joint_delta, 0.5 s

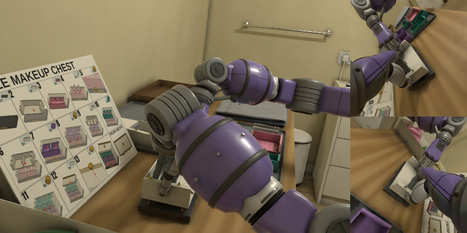R joints 123 22 -70 58 102 -74 -64, 672 -41 63, 21 1 -98, -5 100 0, 6, tips 15 37 124, 20 58 125, 5 58 125, -12 58 122. L joints 109 25 -39 65 81 -90 -63, 667 126 65, 21 1 -98, -3 100 0, 6, tips 15 -35 124, 22 -56 126, 5 -56 125, -13 -56 122. Torso joints 232. Base. Camera 500 728 426, 24 -92 -32, -95 -28 9

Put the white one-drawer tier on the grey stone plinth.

R496502499505497505505494t505535481i499477489m500488494r501494498 L495502501505499504502494t504462480i497524488m500509496r502511495 B500500500
